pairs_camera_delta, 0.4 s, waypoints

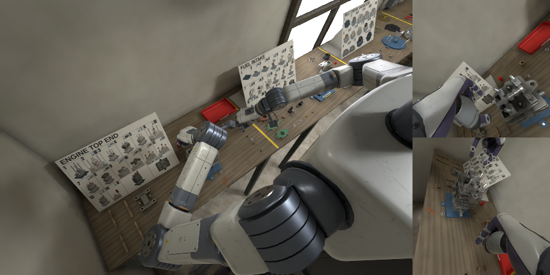R 169 -35 945, 0 54 84, -100 -3 3, 0, tips 8 53 120, 18 43 121, 6 46 65, -10 43 56, -22 42 51. L -60 38 798, -13 61 78, 60 67 -43, 30, tips 15 -16 124, 15 -78 126, 6 -43 74, -10 -40 66, -21 -39 60. Base. Camera 950, 0 -54 -84

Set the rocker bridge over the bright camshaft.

R: position x=+0 y=+0 z=+0 thumb thumb_x=+8 thumb_y=+8 thumb_z=-3 index index_x=+1 index_y=-6 index_z=-3 middle middle_x=+0 middle_y=-1 middle_z=-1 ring ring_x=+0 ring_y=-1 ring_z=+1 little little_x=+0 little_y=+0 little_z=+0 | L: position x=-135 y=+83 z=-30 rotation rx=+4.4 ry=+4.6 rz=-3.4 grip=+34 thumb thumb_x=+0 thumb_y=+23 thumb_z=+0 index index_x=+0 index_y=-22 index_z=-1 middle middle_x=+0 middle_y=+0 middle_z=+0 ring ring_x=+0 ring_y=+0 ring_z=+0 little little_x=+0 little_y=+0 little_z=+0 | base forward=+0 left=+0 turn_left=+0.0
